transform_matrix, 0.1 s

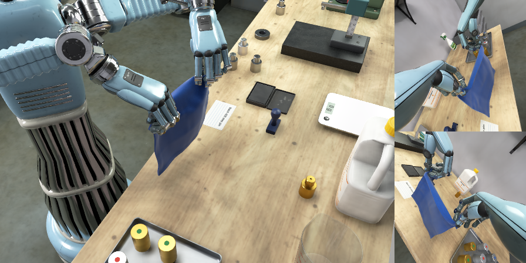R 438 271 245, -6 -13 -99, 41 90 -15, 0, tips 15 79 123, 26 90 127, 6 92 127, -11 90 122, -28 93 106. L 322 426 250, -14 3 -99, -98 14 14, 1, tips 16 -80 126, 25 -95 126, 6 -98 127, -11 -90 122, -28 -93 106. Camera 1033 177 825, -66 22 -72, 32 95 -1
right matrix: -0.910 0.410 -0.064 0.438 0.415 0.900 -0.132 0.271 0.003 -0.146 -0.989 0.245; gripper: 0.000; thumb: 0.015 0.079 0.123; index: 0.026 0.090 0.127; middle: 0.006 0.092 0.127; ring: -0.011 0.090 0.122; little: -0.028 0.093 0.106
left matrix: -0.147 -0.979 -0.140 0.322 -0.989 0.145 0.027 0.426 -0.006 0.142 -0.990 0.250; gripper: 0.001; thumb: 0.016 -0.080 0.126; index: 0.025 -0.095 0.126; middle: 0.006 -0.098 0.127; ring: -0.011 -0.090 0.122; little: -0.028 -0.093 0.106

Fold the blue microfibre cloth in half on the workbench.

right matrix: -0.882 0.468 -0.043 0.442 0.470 0.877 -0.102 0.274 -0.009 -0.110 -0.994 0.233; thumb: 0.018 0.092 0.119; index: 0.022 0.079 0.123; middle: 0.006 0.087 0.124; ring: -0.011 0.090 0.123; little: -0.028 0.094 0.106
left matrix: -0.095 -0.991 -0.097 0.325 -0.995 0.094 0.014 0.429 -0.005 0.098 -0.995 0.237; gripper: 0.000; thumb: 0.018 -0.100 0.117; index: 0.023 -0.083 0.123; middle: 0.006 -0.090 0.124; ring: -0.011 -0.090 0.123
